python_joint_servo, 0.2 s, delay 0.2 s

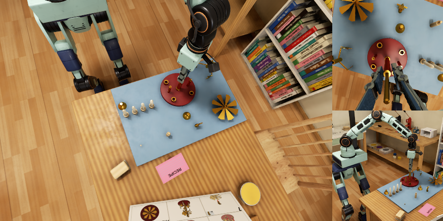R joints -54 48 -27 79 23 58 168, 500 353 153, 0 0 -100, 55 -83 0, 25. Torso joints 346. Base. Camera 737 123 701, -22 19 -96, 36 93 10
arm.servo_j([-0.936, 0.837, -0.470, 1.382, 0.405, 1.017, 2.941])
arm.gripper.move(0.025)
torso.move(0.346)
base.move(0.000, 0.000, 0.000)

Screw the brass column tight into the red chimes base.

arm.servo_j([-0.864, 0.816, -0.349, 1.377, 0.291, 0.999, 2.452])
